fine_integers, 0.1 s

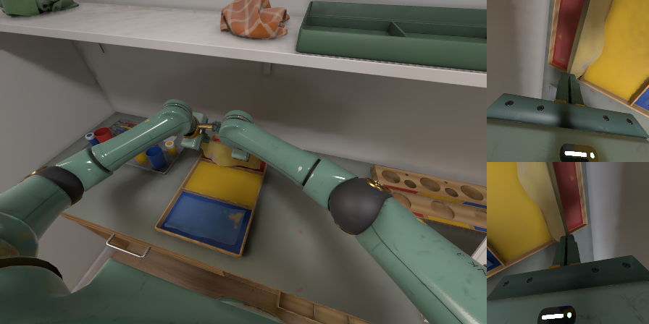R 567 140 167, 57 0 -82, 82 0 57, 2. L 568 304 166, 56 0 -83, -83 0 -56, 2. Base. Head 17 49. Camera 126 24 615, 63 19 -75, 29 -96 0
56743,14019,16741,18770,18812,5838,198,56827,30447,16622,-18837,18808,-5836,201,0,0,0,2993,8500

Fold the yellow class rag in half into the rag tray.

57013,14319,16677,18735,18764,5927,0,57098,30746,16656,-18780,18760,-5851,0,-1,-6,0,2967,8494
